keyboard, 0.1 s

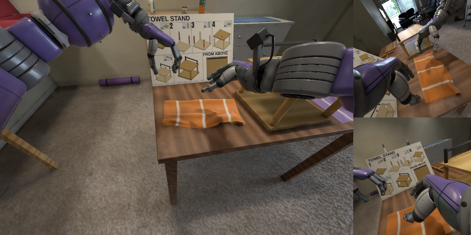R 99 204 350, -68 65 34, 44 -2 90, 49, tips 15 15 124, 21 79 125, 4 79 125, -13 80 122. L -40 197 432, 4 99 -15, -98 1 -18, 50, tips 15 -14 125, 21 -79 126, 4 -79 125, -13 -80 122. Base. Head 18 45. Camera 343, 0 71 71, 100 0 0

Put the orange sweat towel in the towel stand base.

R> d1 f3 w4 k2 e2 l1 L> d7 f2 e1
